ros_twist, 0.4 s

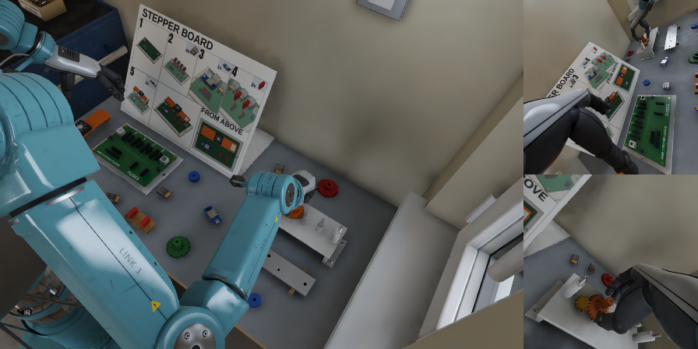R 320 -527 86, 5 -6 -100, 91 -40 7, 37, tips 15 21 124, 21 73 126, 4 73 125. L 367 -15 180, 0 0 -100, -59 80 0, 96, tips 15 12 123, 21 -106 124, 4 -106 125. Base. Camera -119 -539 786, 57 12 -81, 31 -95 7

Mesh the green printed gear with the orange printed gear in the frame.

right_twist: {linear: {x: -0.001, y: 0.000, z: 0.027}, angular: {x: 0.00, y: 0.00, z: 0.00}}
right_gripper: {position: 0.041}
right_thumb: {thumb_x: 0.001, thumb_y: -0.004, thumb_z: 0.001}
right_index: {index_x: 0.000, index_y: 0.005, index_z: 0.000}
right_middle: {middle_x: 0.000, middle_y: 0.003, middle_z: 0.000}
left_twist: {linear: {x: 0.000, y: 0.000, z: 0.000}, angular: {x: 0.00, y: 0.00, z: 0.00}}
left_gripper: {position: 0.096}
left_thumb: {thumb_x: 0.000, thumb_y: 0.000, thumb_z: 0.000}
left_index: {index_x: 0.000, index_y: 0.000, index_z: 0.000}
left_middle: {middle_x: 0.000, middle_y: 0.000, middle_z: 0.000}
cmd_vel: {linear: {x: 0.000, y: 0.000}, angular: {z: 0.000}}
